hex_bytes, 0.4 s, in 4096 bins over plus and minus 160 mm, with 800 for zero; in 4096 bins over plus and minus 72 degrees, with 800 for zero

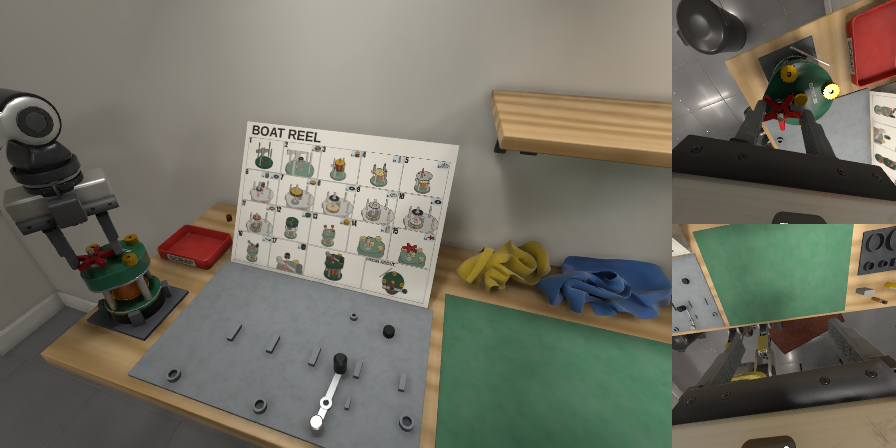R 396 119 159, 0 100 0, 97 0 -23, 110. L -373 332 387, 0 100 0, 79 0 62, 46. Base. Head 13 36. Camera 482, 0 58 81, 100 0 0

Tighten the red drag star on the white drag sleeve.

8008008008008008000007D97F68017FC801D89AB7800800800800800
